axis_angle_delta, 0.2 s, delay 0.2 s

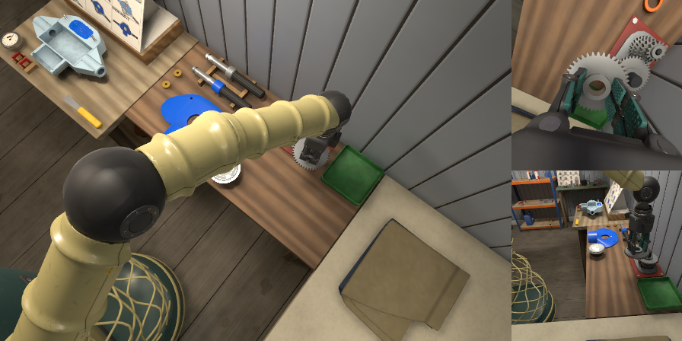R 905 -299 161, -1 0 -100, 97 26 -1, 44. Camera 539 -383 1030, 24 19 -95, 63 -78 0

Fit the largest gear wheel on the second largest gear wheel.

position: 6.8 3.3 -0.5; rotation: -0.04 -0.85 0.52 0.7; gripper: 3.4
